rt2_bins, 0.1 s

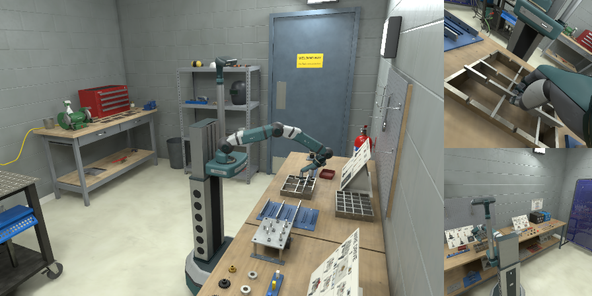R 548 175 51, 2 -24 -97, -100 -9 0, 1, tips 16 39 124, 21 55 125, 5 55 125. Base. Camera 896 -1626 900, -44 84 -32, 89 46 -3

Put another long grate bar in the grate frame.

0 128 128 127 128 128 128 255 128 128 128 128 128 128 128 128 128 128 128 128
